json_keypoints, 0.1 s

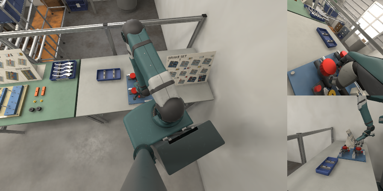R 377 25 123, 1 0 -100, 100 3 1, 10, tips 16 35 121, 13 76 125, 6 43 71. Base. Head -25 68. Camera -5 147 1002, 34 -16 -93, -42 -91 0
{"arm": {"points": [376.0, 24.3, 242.7, 361.8, 24.1, 122.6, 391.9, 25.1, 122.8], "thumb": [16.3, 34.8, 121.0], "index": [13.5, 76.5, 125.0], "middle": [6.3, 43.4, 71.4]}, "base": [0.0, 0.0, 0.000], "head": [-0.437, 1.188]}

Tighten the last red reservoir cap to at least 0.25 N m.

{"arm": {"points": [390.0, 25.3, 244.4, 358.6, 24.4, 124.4, 421.3, 26.1, 124.4], "thumb": [15.1, 7.3, 124.1], "index": [15.1, 85.7, 125.2], "middle": [6.3, 43.4, 74.5]}}
